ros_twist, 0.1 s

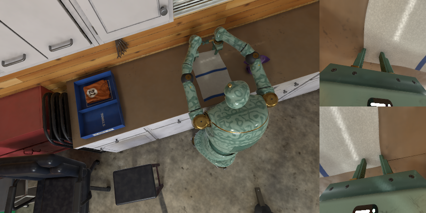R 693 -111 17, 0 0 -100, 100 0 0, 39. L 694 84 17, 0 2 -100, -100 1 0, 40. Base. Camera -65 461 1246, 33 1 -94, -28 -95 -11

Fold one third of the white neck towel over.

right_twist: {linear: {x: 0.004, y: -0.001, z: -0.013}, angular: {x: 0.00, y: 0.00, z: 0.00}}
right_gripper: {position: 0.039}
left_twist: {linear: {x: -0.006, y: -0.001, z: -0.023}, angular: {x: 0.00, y: 0.00, z: 0.00}}
left_gripper: {position: 0.040}
cmd_vel: {linear: {x: 0.000, y: 0.000}, angular: {z: 0.00}}
